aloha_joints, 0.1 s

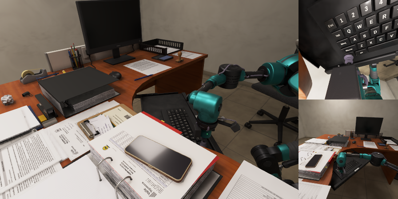R joints 135 -3 -91 50 -87 91 -127, 556 91 14, 0 0 -100, 0 -100 0, 40. Torso joints 142. Camera 718 568 497, 6 -86 -50, -100 -4 -5
[2.365, -0.047, -1.586, 0.874, -1.520, 1.592, -2.220, 1.00, 0.142]

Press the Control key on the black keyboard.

[2.366, -0.046, -1.584, 0.871, -1.519, 1.594, -2.222, 1.00, 0.142]
